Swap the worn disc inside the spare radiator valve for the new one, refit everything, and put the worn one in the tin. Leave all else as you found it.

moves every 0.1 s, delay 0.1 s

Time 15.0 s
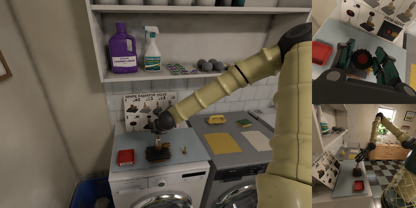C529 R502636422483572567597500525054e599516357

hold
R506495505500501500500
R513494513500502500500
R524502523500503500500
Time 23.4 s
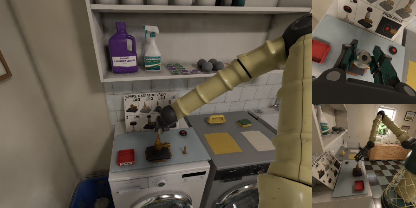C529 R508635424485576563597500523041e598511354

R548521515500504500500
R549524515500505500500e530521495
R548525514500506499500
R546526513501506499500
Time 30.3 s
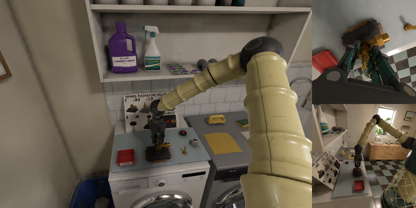C529 R503659420501600500589500453030e582526370

R499496500499448500500
R498496500499448500500
R498496500500448501500
R498496500500449501500
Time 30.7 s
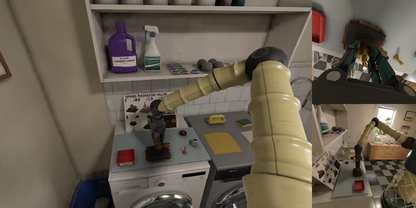C529 R503659420501600500595499531030e589533371

R498496500500449500500
R497496500499448500500e514517501
R497496499499448500500
R497496499499448501500
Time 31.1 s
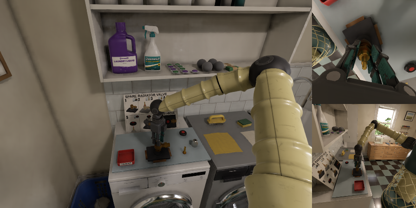C529 R503659420501600500546500589030e594540372

R497497499499448501500
R497497499499449501500
R497497499499449501500
R497497498499448500500
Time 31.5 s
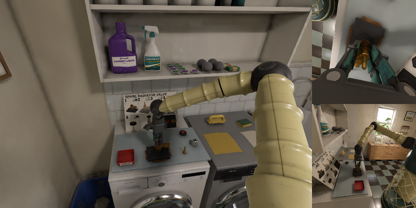C529 R503659420500600500470500595030e597545372

R497497498499448500500
R497497498499448500500
R497497498499448500500
R497497498499449500500
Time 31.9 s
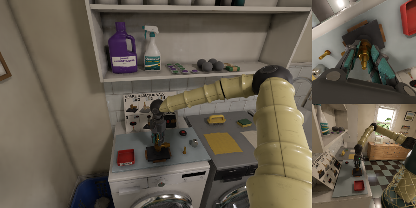C529 R503659420500600501411500545030e599548372

R497497498499449500500
R497497498499448499500
R497497498499448499500
R497497498499451500500
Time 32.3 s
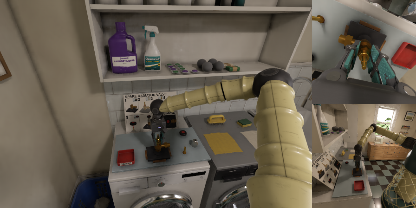C529 R503659420500600500405500469030e601551372

R498498498500468500500
R498498498500488500500
hold
hold
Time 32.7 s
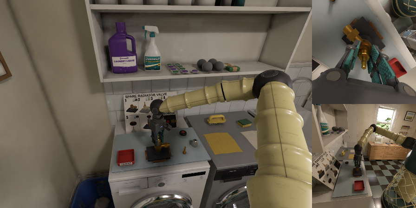C529 R503659420500600500423500436030e601552372

R498498498500499500518
hold
R498498498500500500500
hold
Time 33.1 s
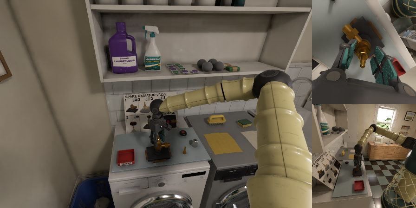C529 R502658420500600500424500435048e602552373

R500500500500510500500
R501501500500531500500
R501501500500546500500
R500500500500551500500
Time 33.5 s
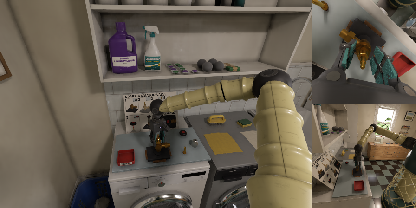C529 R503659420500600500407500462048e601552372

R500500500500551500500
R501501500500550500500
R500500500501550500500
R500499500501549500500
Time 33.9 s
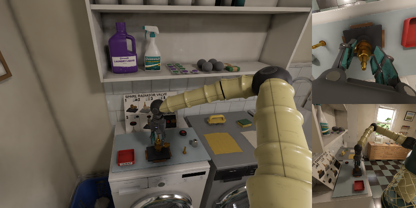C529 R503659421500600500408500539048e600549372

R499499500500549500500
R500499499500549500500e497496500
R500500499500550500500
R500499500500551500500
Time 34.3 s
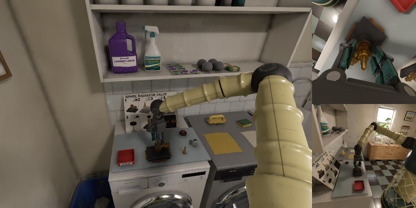C529 R503659421500600500460500592048e598546372

R499499500500551500500e487480499
R499499499501551500500e483474498
R499498499501551500500
R500499499500552500500
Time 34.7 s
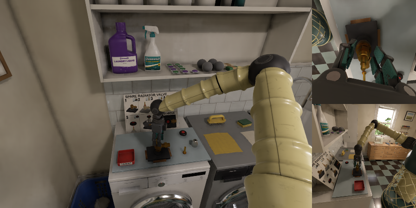C529 R503659421500600500537500593048e594539372

R501499500500551500500
R500500500500551500500
R499499500500551500500
R499498500501551500500
